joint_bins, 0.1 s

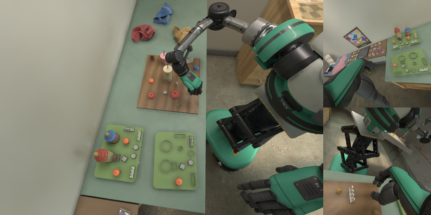R joints 65 77 -56 109 123 -91 -90, 374 -267 114, -4 6 -100, -51 86 7, 18, tips 15 30 124, 23 63 126, 6 63 125, -10 41 66, -21 39 60. L joints 100 47 -45 123 75 -115 62, 438 152 361, 0 0 -100, -100 0 0, 96, tips 15 12 123, 21 -106 124, 4 -106 125, -13 -107 122, -28 -104 102. Torso joints 186. Base. Camera 655 30 797, -12 -37 -92, -92 39 -3

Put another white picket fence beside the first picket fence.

121 147 127 130 137 136 118 48 128 128 128 128 128 128 128 128 128 128 128 128 128 128 128 128 128 128 128 128 128 128 255 128 128 128 128 128 128 128 128 128 128 128 128 128 128 128 128 128 128 128
